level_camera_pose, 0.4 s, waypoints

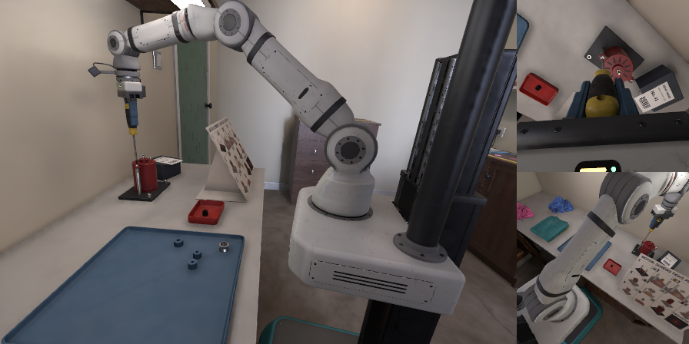R -407 112 802, 0 100 0, -65 0 76, 31. Base. Camera 1164, 2 31 95, 100 -6 0
R398528450500600500435500576031 B500500500

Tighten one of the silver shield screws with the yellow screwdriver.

R398529450500600500435500576022
